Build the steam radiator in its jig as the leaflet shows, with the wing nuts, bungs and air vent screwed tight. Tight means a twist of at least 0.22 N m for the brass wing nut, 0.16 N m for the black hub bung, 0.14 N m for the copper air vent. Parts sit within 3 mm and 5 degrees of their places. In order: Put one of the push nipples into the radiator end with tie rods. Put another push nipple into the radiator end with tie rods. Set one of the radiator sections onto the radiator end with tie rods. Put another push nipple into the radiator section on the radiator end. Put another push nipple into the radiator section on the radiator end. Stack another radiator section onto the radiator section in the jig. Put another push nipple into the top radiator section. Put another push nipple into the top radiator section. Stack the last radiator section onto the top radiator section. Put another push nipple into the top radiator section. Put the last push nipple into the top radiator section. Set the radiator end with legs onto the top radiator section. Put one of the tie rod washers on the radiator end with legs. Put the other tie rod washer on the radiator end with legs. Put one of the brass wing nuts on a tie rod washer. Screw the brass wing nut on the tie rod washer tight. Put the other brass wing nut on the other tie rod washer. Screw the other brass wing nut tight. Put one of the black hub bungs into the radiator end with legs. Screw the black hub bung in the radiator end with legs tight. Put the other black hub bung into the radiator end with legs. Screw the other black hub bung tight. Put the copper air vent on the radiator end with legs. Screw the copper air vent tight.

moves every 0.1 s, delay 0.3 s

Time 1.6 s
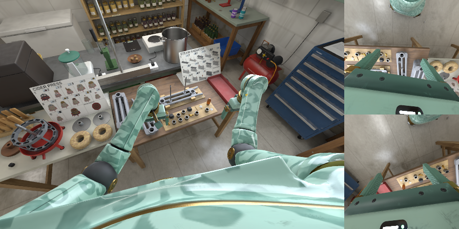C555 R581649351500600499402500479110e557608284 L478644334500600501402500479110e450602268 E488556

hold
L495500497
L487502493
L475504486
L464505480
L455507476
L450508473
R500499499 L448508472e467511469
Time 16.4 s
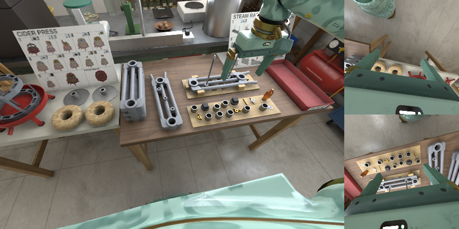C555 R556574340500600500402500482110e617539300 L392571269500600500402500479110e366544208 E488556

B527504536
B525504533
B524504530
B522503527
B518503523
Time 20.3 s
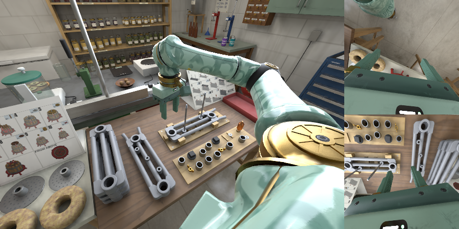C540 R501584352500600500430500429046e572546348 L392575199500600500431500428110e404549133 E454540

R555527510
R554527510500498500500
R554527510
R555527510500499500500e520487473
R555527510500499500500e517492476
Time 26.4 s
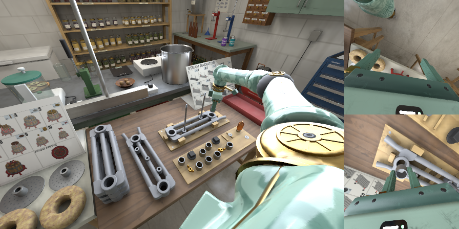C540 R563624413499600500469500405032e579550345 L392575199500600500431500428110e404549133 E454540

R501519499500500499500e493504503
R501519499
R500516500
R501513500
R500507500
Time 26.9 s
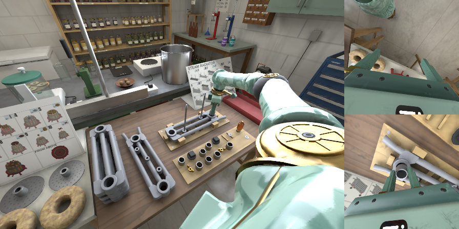C540 R563631413500600500469500405032e577552346 L392575199500600500431500428110e404549133 E454540

R500501500500500500515
R500501500500500500514
hold
hold
R500499499
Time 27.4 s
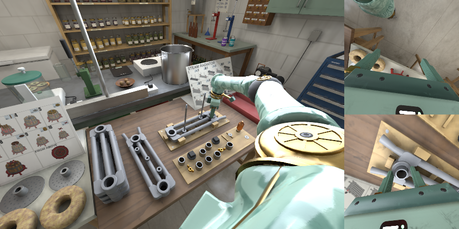C540 R563635413500600500469500405046e574555346 L392575199500600500431500428110e404549134 E454540

R500491499
R501481498
R500475491
R499477481
R497486467
R496496454
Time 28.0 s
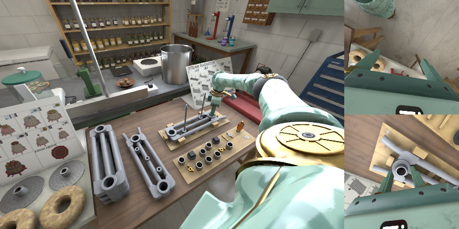C540 R563630412500600500469500405046e576552346 L392575199500600500431500428110e404549133 E454540

R496502444
R495504440
R491505440
R486506441
R479506443e513495486
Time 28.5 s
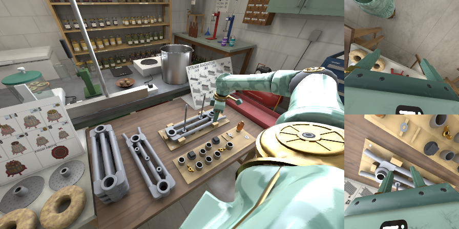C540 R561626391501600501469501405046e594543335 L392575199500600500431500428110e404549133 E454540

R472506447
R464506453
R458506456
R452505463
R451505469499500500500
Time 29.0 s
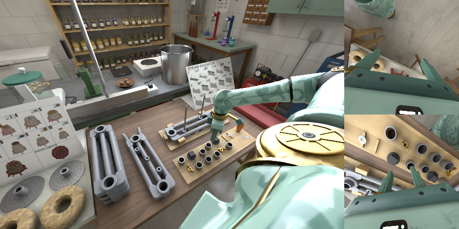C540 R550629361500600501469501405046e603539326 L392576199500600500431500428110e404549134 E454540

R451505472
R454504475
R461503479
R469503483
R480506489
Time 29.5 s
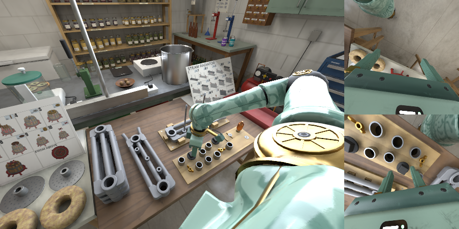C540 R524632343500600500469500405046e592546337 L392576199500600500431500428110e404549134 E454540

R489509494
R496507497
hold
hold
hold
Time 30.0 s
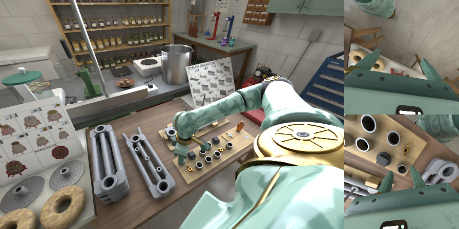C540 R512636337500600500469500405046e580554344 L392576199500600500431500428110e404549134 E454540

hold
R499507501
R498513502
R499515501
R500512500
R500507500
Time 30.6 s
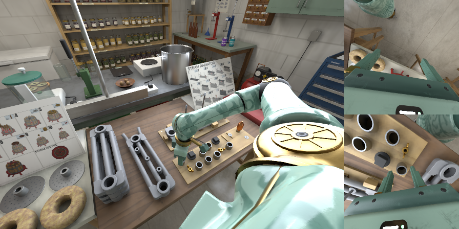C540 R512638337500600500469500405046e579554344 L392576199500600500431500428110e404549134 E454540

R500502500500500500460
R500500500500500500460
R500499500500500500460
R500499499500500500490
R500498500500500500490
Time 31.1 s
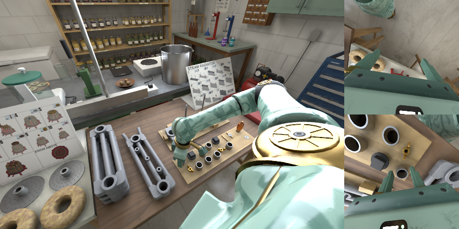C540 R511642337500600500469500405032e577557345 L392576199500600500431500428110e404549134 E454540

R500490500500500500490
R500481500
R497470502
R493464507
R484469516
R475479524
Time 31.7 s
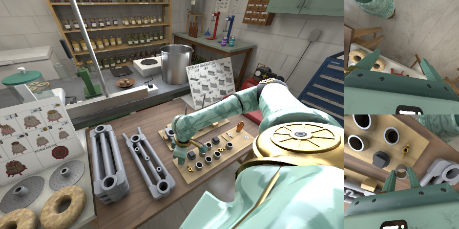C540 R511638337500600500469500405031e578555344 L392576199500600500431500428110e404549133 E454540

R469489535e473501512
R470496544e470500512
R482499550
R497499550
R506499544
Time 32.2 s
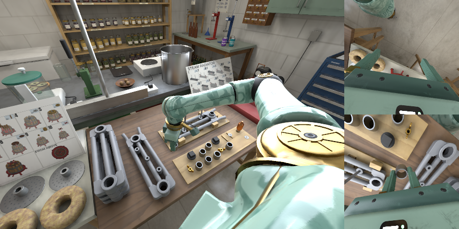C540 R501625348500600499469499405031e572552348 L392575199500600500431500428110e404549134 E454540

R509499536
R508500526
R506500518
R503500509
R501500503501500500500
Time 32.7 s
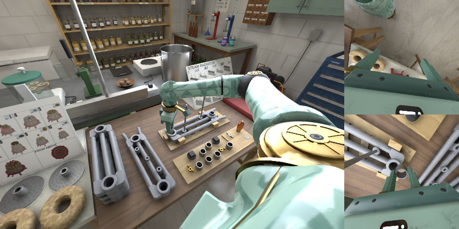C540 R499624372500600499469499405031e565552350 L392575199500600500431500428110e404549133 E454540

R501500500
hold
hold
hold
R500507499
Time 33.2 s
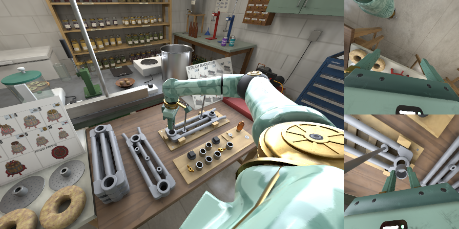C540 R500624377500600500469500405031e565552350 L392575199500600500431500428110e404549133 E454540

R500515499
R499519500
R500518500
R500516499
R500513500
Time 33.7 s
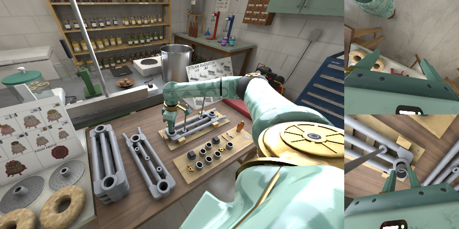C540 R500629376500600500469500405031e565554350 L392575199500600500431500428110e404549133 E454540

R500507500
R501502500500500500515
hold
hold
hold
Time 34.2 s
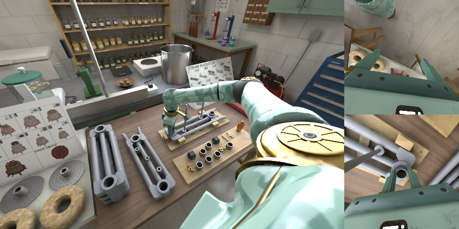C540 R500635377500600500469500405032e563557350 L392575199500600500431500428110e404549134 E454540

R500498499
R499491499
R497483498500501500540
R489481491500504500540
R480483484500507500540
R469486476500510500524
R460487470500513500500
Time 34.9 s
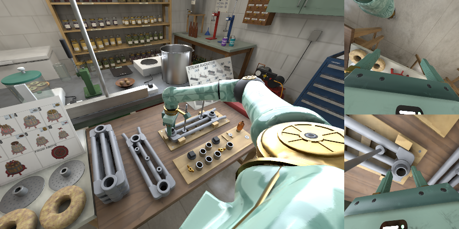C540 R499632376500600500468500405067e564555350 L392575199500600500431500428110e404549133 E454540

R456487467500514500500
R455486466499515500500
R455486465499515500500
R455486465500515500500e456491501
R455486465500515500500
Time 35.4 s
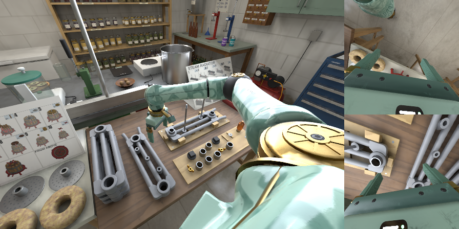C540 R482624363500600501450500413110e552554352 L392575199500600500431500428110e404549133 E454540

R455486465500515500500
R455486466500515500500
R456486466500515500500
R460488469500514501500
R464491473500512501500
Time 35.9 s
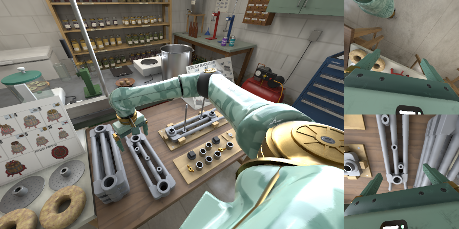C540 R457617344500600500428501431110e528550352 L392575199500600500431500428110e404549134 E454540

R473499479499509501500
R481508486500506501500
R490514492500503500500
R496514497500501500500
R499508499
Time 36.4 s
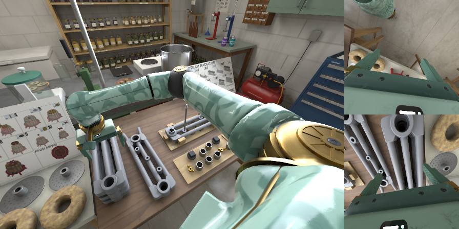C540 R437612329500600500413500450110e507547344 L392575199500600500431500428110e404549134 E454540

hold
hold
hold
hold
R497502507
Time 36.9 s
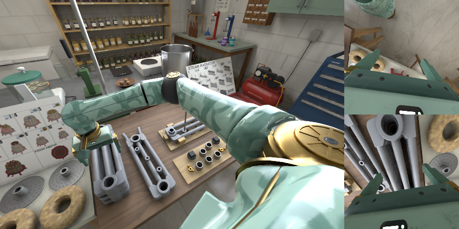C540 R434617327500600500412500453110e503550342 L392575199500600500431500428110e404549134 E454540

R493505514
R490508519
R489510520
R492514515
R496516508
R499516503
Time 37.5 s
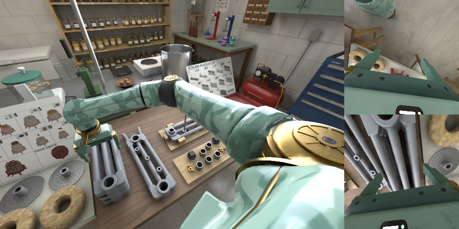C540 R431620333501600500412500453110e502551341 L392575199500600500431500428110e404549133 E454540

R500513501
R500508500
R500502500
R500499499500501501500
hold
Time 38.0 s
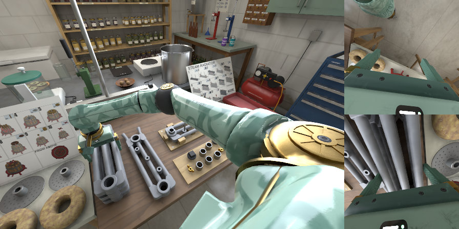C540 R429628336501600500412501453110e499557338 L392575199500600500431500428110e404549133 E454540

R501499500500500500500
R501499500500500500475
hold
hold
hold
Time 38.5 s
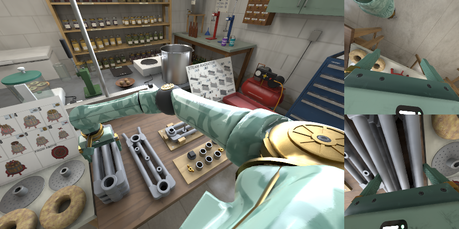C540 R429628336500600500412500453107e500557338 L392575199500600500431500428110e404549133 E454540

R500498500
R500491500
R501482500
R505470503500502500500
R512464506500505500500
R523462513500510501500
R533468519500513501500
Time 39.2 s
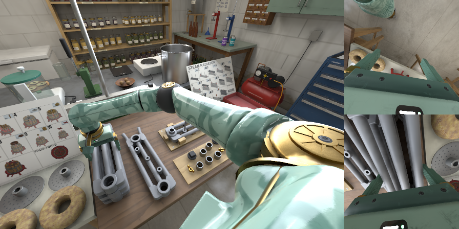C540 R430625336500600500411500454100e501556338 L392575199500600500431500428110e405548133 E454540

R540472524500516500500
R544474524500518499500
R544473525500518500500
R544474525500518500500
R545474526500518500500
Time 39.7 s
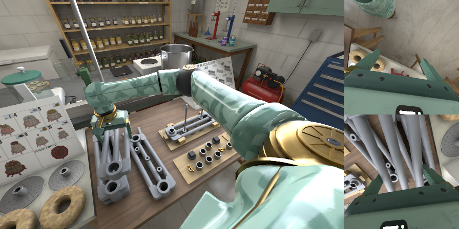C540 R445611345500600500403500477100e515546348 L392575199500600500431500428110e405549133 E454540

R544474525500518500500
R544473525500518500500
R544473525500518500500
R544474525500518500500
R544474525501519500500
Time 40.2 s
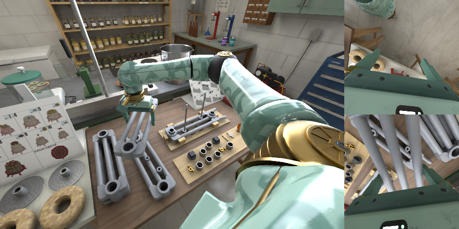C540 R469601359500600500401500512100e539539353 L392575199500600500431500428110e404549133 E454540

R544473526501519500500
R544473525501518500500
R545474525500518500500
R545474526501518500500
R544474526501518500500
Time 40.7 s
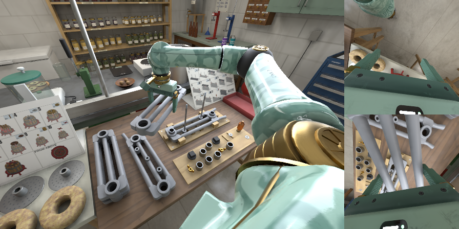C540 R493590373500600500411500546100e560535351 L392575199500600500431500428110e404549133 E454540

R543474525501518500500
R542475524501518500500
R538479522501516500500
R531491518500513500500
R525503514500511500500
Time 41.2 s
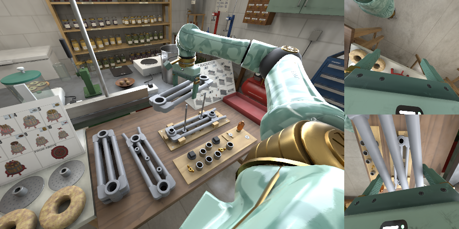C540 R517580387500600500432500574100e575534346 L392575199500600500431500428110e404549133 E454540

R517514509501507500500
R509518504501504500500
R504516500
R501509499
R500501499
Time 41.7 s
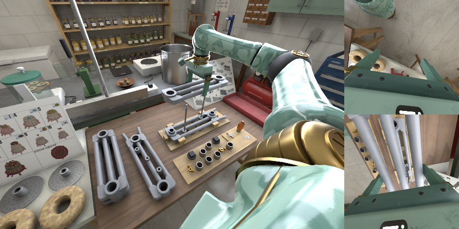C540 R530584395500600500448500586100e581536344 L392575199500600500431500428110e404549133 E454540

hold
hold
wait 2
R500493498
R500492497
hold
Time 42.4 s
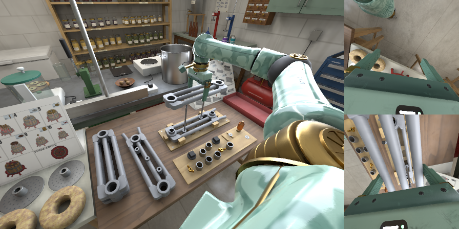C540 R531590396500600500449500586100e581538343 L392575199500600500431500428110e404549133 E454540

hold
hold
R501501497
R502509495
R502519496
R501527498
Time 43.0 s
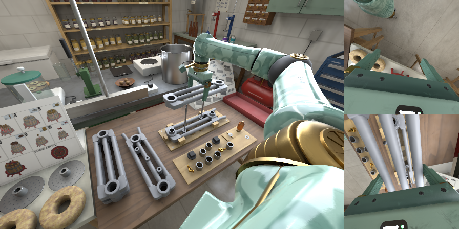C540 R531589395500600500449500586100e582538343 L392575199500600500431500428110e404549133 E454540

R500535498
R500539498
R501538498
R501533498500501500500e493504504
R501526498e493503504
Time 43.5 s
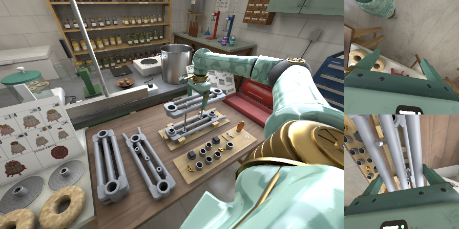C540 R531604394500600500449500586100e582541343 L392575199500600500431500428110e404549133 E454540

R500520498e493504504
R501514498e495504503
R501507499
R501500499
hold
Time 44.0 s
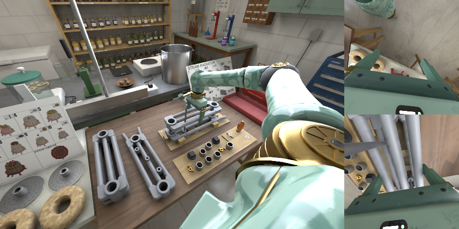C540 R531625394500600499449501586100e578544345 L392575199500600500431500428110e404549133 E454540

hold
R500498499
R500503499
R500506499
R500505499
